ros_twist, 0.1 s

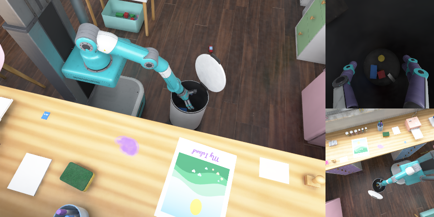R 577 107 271, 54 11 -83, 20 -98 0, 96, tips 0 -56 123, 10 54 124, -10 54 123. Camera 567 -617 1516, -12 44 -89, 97 25 0

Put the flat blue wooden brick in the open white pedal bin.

twist: {linear: {x: -0.012, y: -0.002, z: 0.180}, angular: {x: 0.00, y: 0.00, z: 0.00}}
gripper: {position: 0.102}
thumb: {thumb_x: 0.000, thumb_y: 0.000, thumb_z: 0.000}
index: {index_x: 0.000, index_y: 0.000, index_z: 0.000}
middle: {middle_x: 0.000, middle_y: 0.000, middle_z: 0.000}
